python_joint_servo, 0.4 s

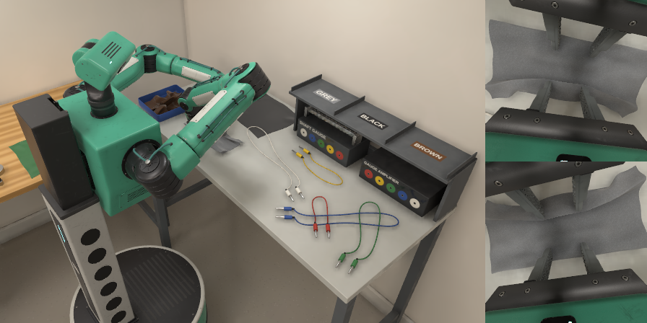R joints 113 -1 -118 107 89 -61 110, 475 91 856, 26 0 -96, -5 -100 -1, 50. L joints 90 27 -97 93 104 -90 -117, 551 87 856, -28 0 -96, 3 100 0, 49. Torso joints 543. Base. Camera -333 -1076 1891, 51 58 -64, 75 -66 0
right.servo_j([1.978, -0.023, -2.061, 1.874, 1.561, -1.064, 1.913])
right.gripper.move(0.050)
left.servo_j([1.572, 0.467, -1.686, 1.616, 1.817, -1.577, -2.037])
left.gripper.move(0.049)
torso.move(0.543)
base.move(0.000, 0.000, 0.000)

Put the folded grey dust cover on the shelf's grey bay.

right.servo_j([1.969, -0.023, -2.064, 1.870, 1.558, -1.060, 1.910])
right.gripper.move(0.044)
left.servo_j([1.566, 0.465, -1.688, 1.610, 1.812, -1.574, -2.040])
left.gripper.move(0.044)
